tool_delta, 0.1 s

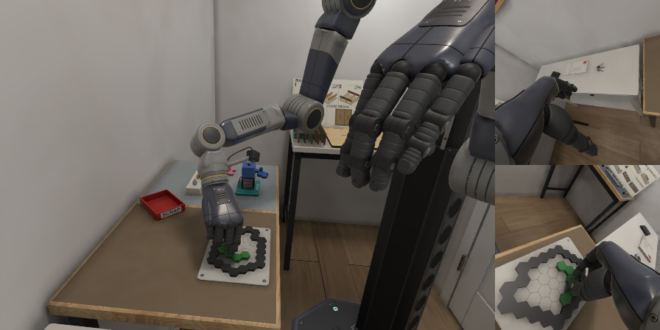R -27 410 509, 1 100 -1, 36 -1 -93, 0, tips 15 37 124, 16 58 125, 7 45 63, -10 43 56, -22 42 51. L 141 95 256, 0 100 0, 85 0 53, 96, tips 15 12 123, 21 -106 124, 4 -106 125, -13 -107 122, -28 -104 102. Base. Camera 443, 1 39 92, 100 -3 0

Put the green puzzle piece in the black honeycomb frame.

R500500501t502512496i502488496m500500500r500500500l501499501 L500500500500500500500 B500500500
